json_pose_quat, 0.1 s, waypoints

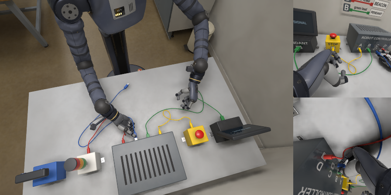R 592 -253 41, 94 33 -2, -5 9 -100, 2, tips 14 34 125, 16 57 126, 6 45 66, -10 42 58, -21 41 52. L 582 39 75, -12 -69 -72, -98 17 0, 14, tips 17 -27 106, 17 -68 108, 6 -44 74, -10 -40 66, -21 -40 59. Base. Camera 710 -274 826, -31 23 -92, 55 84 2
{"right": {"position": [0.592, -0.253, 0.041], "rotation": [0.589, -0.561, 0.442, -0.378], "gripper": 0.002, "thumb": [0.014, 0.034, 0.125], "index": [0.016, 0.057, 0.126], "middle": [0.006, 0.045, 0.066], "ring": [-0.010, 0.042, 0.058], "little": [-0.021, 0.041, 0.052]}, "left": {"position": [0.582, 0.039, 0.075], "rotation": [0.287, 0.596, -0.710, 0.242], "gripper": 0.014, "thumb": [0.017, -0.027, 0.106], "index": [0.017, -0.068, 0.108], "middle": [0.006, -0.044, 0.074], "ring": [-0.010, -0.040, 0.066], "little": [-0.021, -0.040, 0.059]}, "base": [0.000, 0.000, 0.000]}

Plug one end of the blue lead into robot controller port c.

{"right": {"position": [0.594, -0.254, 0.043], "rotation": [0.589, -0.563, 0.440, -0.377], "gripper": 0.000, "thumb": [0.015, 0.041, 0.123], "index": [0.017, 0.049, 0.123], "middle": [0.006, 0.045, 0.064], "little": [-0.021, 0.041, 0.053]}, "left": {"position": [0.582, 0.040, 0.075], "rotation": [0.288, 0.596, -0.709, 0.243], "middle": [0.006, -0.043, 0.074], "ring": [-0.010, -0.041, 0.068]}}
